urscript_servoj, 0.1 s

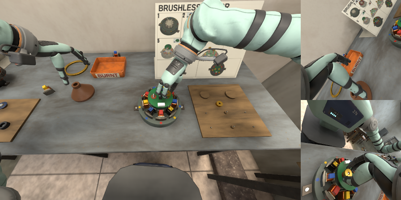R joints 108 56 -75 103 160 -86 -40, 430 -39 948, 0 0 -100, -65 76 0, 18, tips 13 24 104, 20 55 105, 5 55 105. L joints 55 68 4 129 127 -134 89, 464 268 1003, 0 0 -100, -97 26 0, 81, tips 13 10 103, 18 -89 104, 3 -90 105. Torso joints 138. Base. Head 3 41. Camera 216 6 1230, 54 4 -84, 6 -100 -2
servoj([1.8886, 0.9759, -1.3076, 1.8050, 2.7879, -1.4991, -0.6899]) # right
rq_move(197) # right
set_thumb([0.013, 0.024, 0.104]) # right
set_index([0.020, 0.055, 0.105]) # right
set_middle([0.005, 0.055, 0.105]) # right
servoj([0.9608, 1.1916, 0.0785, 2.2583, 2.2102, -2.3373, 1.5470]) # left
rq_move(0) # left
set_thumb([0.013, 0.010, 0.103]) # left
set_index([0.018, -0.089, 0.104]) # left
set_middle([0.003, -0.090, 0.105]) # left
set_torso([0.138])
set_base([0.000, 0.000, 0.0000])
set_head([0.0587, 0.7213])

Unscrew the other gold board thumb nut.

servoj([1.8519, 0.9020, -1.2434, 1.7355, 2.8537, -1.6891, -0.7251]) # right
rq_move(244) # right
set_thumb([0.014, 0.040, 0.099]) # right
set_index([0.018, 0.045, 0.102]) # right
set_middle([0.005, 0.048, 0.103]) # right
servoj([0.9614, 1.1923, 0.0791, 2.2580, 2.2115, -2.3369, 1.5470]) # left
set_base([0.000, 0.000, 0.0003])
set_head([0.0589, 0.7225])
